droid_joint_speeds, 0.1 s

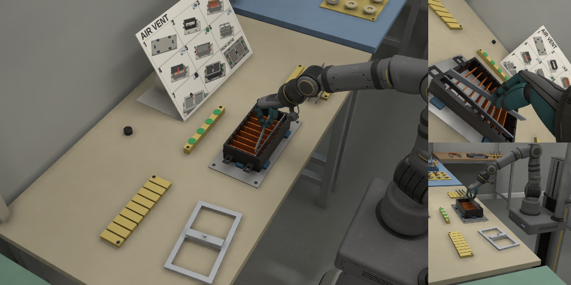R joints 116 4 111 120 0 22 -6, 485 -25 952, 3 0 -100, 100 0 3, 0, tips 11 32 105, 20 43 106, 5 46 105. Torso joints 473. Base. Camera 75 924 1922, 36 -60 -71, -86 -50 -2

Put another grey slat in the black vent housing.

[0.00, 0.02, -0.02, 0.00, -0.01, 0.01, -0.01, 1.00, 0.000, 0.000, 0.000, 0.000, 0.000, 0.000, 0.000, 0.000, 0.000, 0.000, 0.000, 0.000, 0.00]
